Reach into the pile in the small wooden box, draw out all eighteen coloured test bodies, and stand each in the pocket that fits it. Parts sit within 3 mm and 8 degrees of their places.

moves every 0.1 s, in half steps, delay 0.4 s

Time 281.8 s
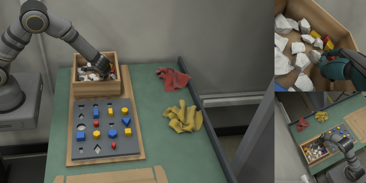C542 R469713502492600499524503597000t528566579i524592602m505534553e420608458

R503468542521526488500
R503476548521526488500
R505484552519524488500
R509496552512516491500
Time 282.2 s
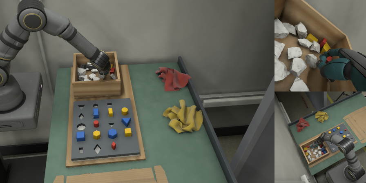C542 R469709504493600500525501597000t528566579i524592602m505534553e418606458

R511504551507510495500
R512510549
R509510541
R507508529
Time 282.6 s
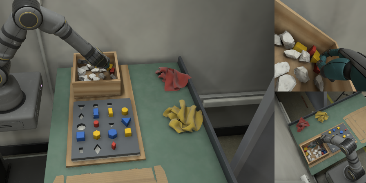C542 R470705511500599512537489592000t528566579i524592602m505534553e415604457

hold
hold
hold
hold
